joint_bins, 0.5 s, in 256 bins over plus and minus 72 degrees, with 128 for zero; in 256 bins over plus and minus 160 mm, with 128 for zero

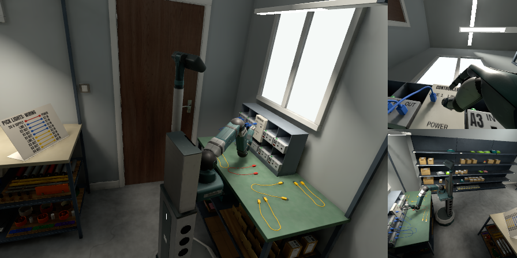R joints -26 63 87 -106 9, 693 327 256, 85 51 16, -8 -17 98, 16, tips 15 26 124, 15 69 126, 7 44 72. Torso joints 637. Base. Camera -506 -831 918, 44 79 -41, 89 -45 10

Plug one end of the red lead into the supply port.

128 117 150 123 128 55 128 125 128 128 130 128 128 128 128 128 128 128 128
